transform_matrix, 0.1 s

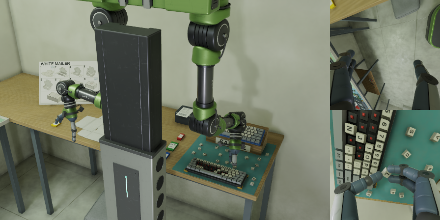R 346 -288 845, 4 2 -100, 93 37 5, 9, tips 0 -13 128, 12 13 131, -12 13 130. L 46 524 976, -4 36 -93, -27 -90 -33, 126, tips 0 75 145, 12 -74 147, -12 -74 147. Base. Camera -1126 -686 1933, 78 42 -47, 47 -88 0
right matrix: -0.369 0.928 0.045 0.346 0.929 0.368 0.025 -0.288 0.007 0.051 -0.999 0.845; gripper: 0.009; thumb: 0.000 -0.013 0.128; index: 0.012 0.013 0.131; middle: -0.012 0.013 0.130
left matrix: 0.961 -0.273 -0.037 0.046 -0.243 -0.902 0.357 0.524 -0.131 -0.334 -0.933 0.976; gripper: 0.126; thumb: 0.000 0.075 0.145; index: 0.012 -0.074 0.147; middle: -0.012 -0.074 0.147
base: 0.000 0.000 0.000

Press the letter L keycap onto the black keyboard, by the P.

right matrix: -0.627 0.778 0.044 0.299 0.779 0.626 0.042 -0.280 0.005 0.061 -0.998 0.844; gripper: 0.000; thumb: 0.000 -0.011 0.127; index: 0.012 0.010 0.129; middle: -0.012 0.011 0.129
left matrix: 0.961 -0.274 -0.037 0.046 -0.243 -0.902 0.356 0.524 -0.131 -0.333 -0.934 0.976
